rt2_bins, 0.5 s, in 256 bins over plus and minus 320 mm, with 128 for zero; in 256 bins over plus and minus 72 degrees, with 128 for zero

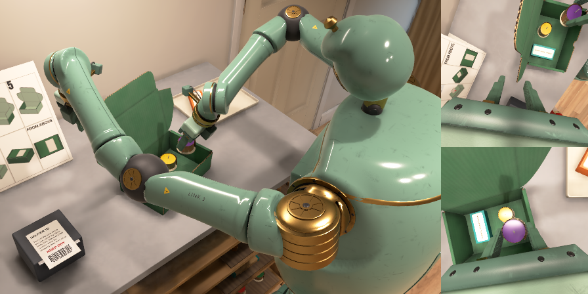R 505 -68 112, 41 -2 -91, -5 -100 1, 48. L 640 157 229, 6 -21 -98, -100 0 -6, 40. Base. Camera -27 719 954, 35 -65 -67, -84 -54 8

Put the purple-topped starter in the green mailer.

0 127 135 127 128 128 130 164 128 128 128 128 128 128 162 128 128 128
